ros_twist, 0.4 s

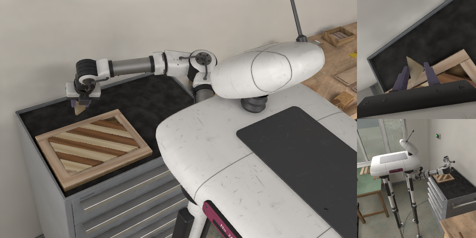R 788 136 89, 42 -3 -91, -31 -95 -11, 39. Base. Camera -195 521 978, 56 -49 -67, -57 -81 12

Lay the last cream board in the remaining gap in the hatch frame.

twist: {linear: {x: -0.072, y: -0.111, z: -0.004}, angular: {x: 0.13, y: 0.01, z: 1.51}}
gripper: {position: 0.001}
cmd_vel: {linear: {x: 0.000, y: 0.000}, angular: {z: 0.000}}
